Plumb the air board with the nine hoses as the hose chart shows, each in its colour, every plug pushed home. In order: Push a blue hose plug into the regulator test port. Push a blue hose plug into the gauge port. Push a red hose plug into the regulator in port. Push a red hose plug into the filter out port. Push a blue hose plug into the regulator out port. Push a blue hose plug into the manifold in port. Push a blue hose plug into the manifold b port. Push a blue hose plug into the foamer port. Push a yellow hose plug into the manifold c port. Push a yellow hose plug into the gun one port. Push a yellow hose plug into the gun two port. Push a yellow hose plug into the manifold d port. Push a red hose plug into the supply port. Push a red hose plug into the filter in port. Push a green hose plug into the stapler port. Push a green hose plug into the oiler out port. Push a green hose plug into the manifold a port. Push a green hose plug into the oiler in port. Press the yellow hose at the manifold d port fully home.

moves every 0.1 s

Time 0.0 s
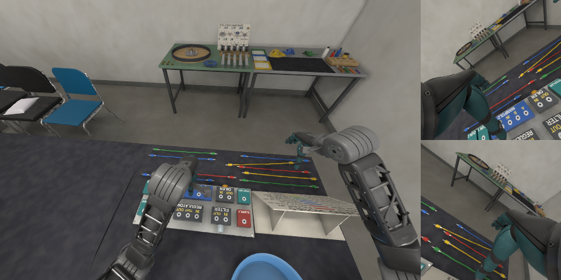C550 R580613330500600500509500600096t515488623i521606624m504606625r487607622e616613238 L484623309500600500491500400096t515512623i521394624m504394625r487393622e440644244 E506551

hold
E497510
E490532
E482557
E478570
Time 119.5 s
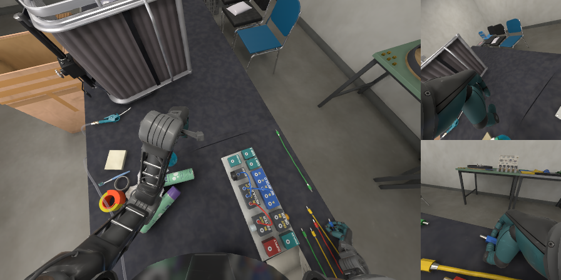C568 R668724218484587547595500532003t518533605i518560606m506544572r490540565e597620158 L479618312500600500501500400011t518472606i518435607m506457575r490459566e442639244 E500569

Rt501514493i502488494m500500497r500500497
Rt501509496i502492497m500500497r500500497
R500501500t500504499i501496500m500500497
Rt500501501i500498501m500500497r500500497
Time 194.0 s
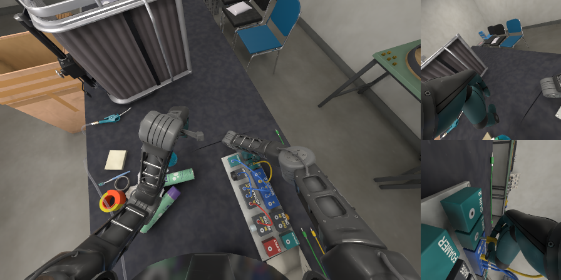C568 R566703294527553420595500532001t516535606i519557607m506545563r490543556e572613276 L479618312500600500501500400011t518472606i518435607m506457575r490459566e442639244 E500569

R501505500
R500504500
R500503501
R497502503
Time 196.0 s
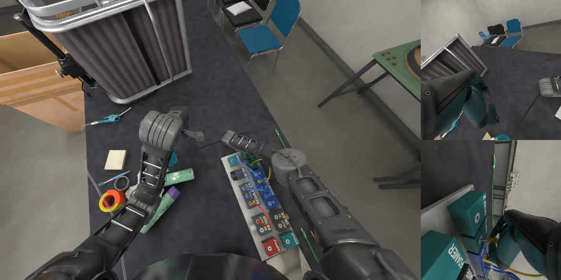C569 R565705296527553419595500531001t513535606i518557608m506545563r490543556e567615275 L479618312500600500501500400011t518472606i518435607m506457575r490459566e442639244 E500569

R495503499
hold
R497503499
hold
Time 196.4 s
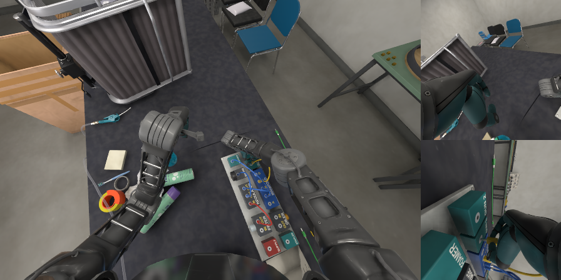C568 R565705295527553420595499531001t513535606i518557608m506545563r490543556e567615275 L479618312500600500501500400011t518472606i518435607m506457575r490459566e442639243 E500569

hold
R497500499
R497498499
R497495499
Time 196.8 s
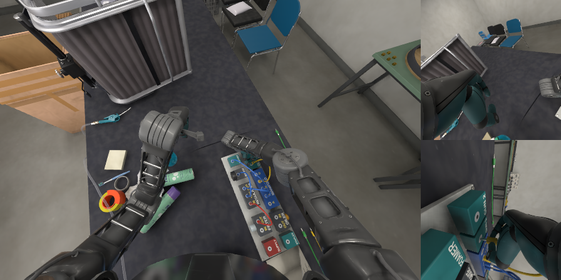C568 R565705295527553420595500532001t515535606i518557608m506545563r490543556e568615275 L479618312500600500501500400011t518472606i518435607m506457575r490459566e442639243 E500569

R498493500
R501493501
R501496501
R500498501
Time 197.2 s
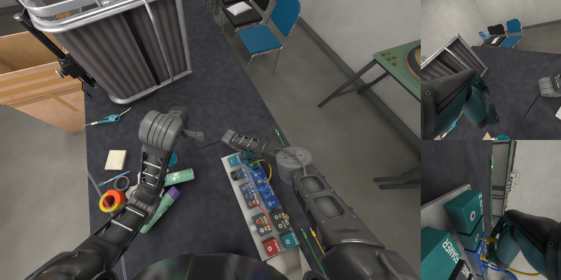C568 R565703295527553420595500532001t515535606i518557608m506545563r490543556e570613276 L479618312500600500501500400011t518472606i518435607m506457575r490459566e442639244 E500569

hold
hold
hold
hold
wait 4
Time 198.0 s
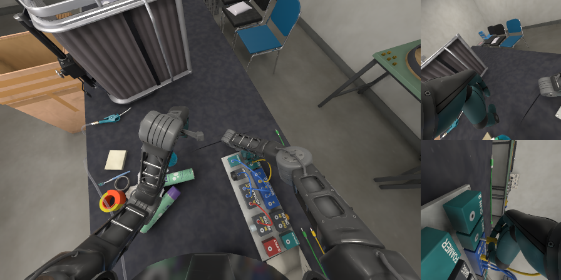C568 R565702295527553420595500532001t515535606i518557608m506545563r490543556e570613276 L479618312500600500501500400011t518472606i518435607m506457575r490459566e442639244 E500569

hold
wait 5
R502501498
R505503496
R505504495
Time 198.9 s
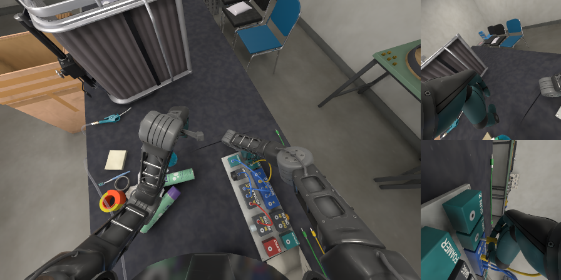C568 R566703295527553420595500532001t515535606i518557608m506545563r490543556e571613276 L479618312500600500501500400011t518472606i518435607m506457575r490459566e442639243 E500569

R504505497
R501504499
R500504500
R500503500
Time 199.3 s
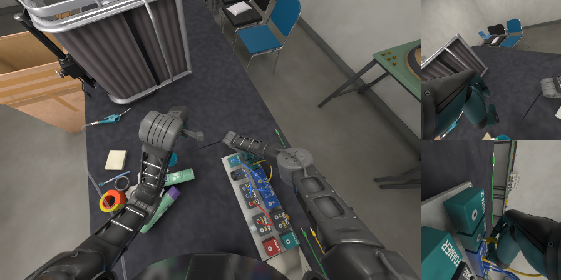C568 R566705294527553420595500532001t515535606i518557608m506545563r490543556e571614275 L479618312500600500501500400011t518472606i518435607m506457575r490459566e442639244 E500569

R500503500
R497503502
R493502503
R493501503
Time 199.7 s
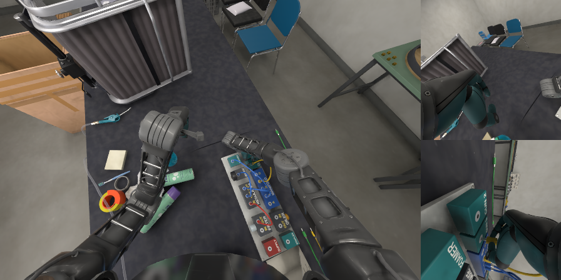C568 R566706294527553420595500532001t515535606i518557608m506545563r490543556e568615274 L479618312500600500501500400011t518472606i518435607m506457575r490459566e442639244 E500569

R495502502
hold
hold
hold
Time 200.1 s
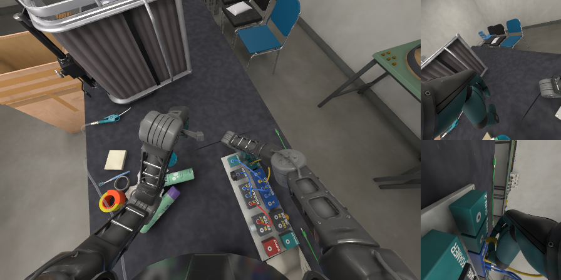C568 R565706295527553420595500532001t515535606i518557609m506545563r490543556e567616274 L479618312500600500501500400011t518472606i518435607m506457575r490459566e442639244 E500569

R496502500
R496504500
R496508500
R496511499
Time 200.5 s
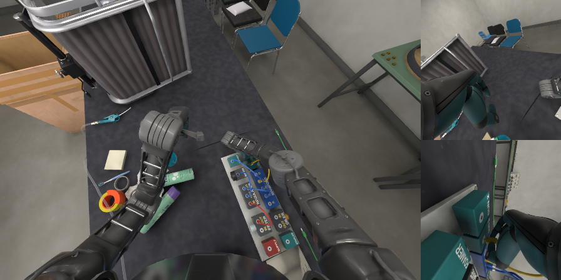C568 R565707295527553419595499531001t515535606i518558609m506545563r490543556e565616274 L479618312500600500501500400011t518472606i518435607m506457575r490459566e442639243 E500569

R496511499
R497511499500499501500
R497509499
hold
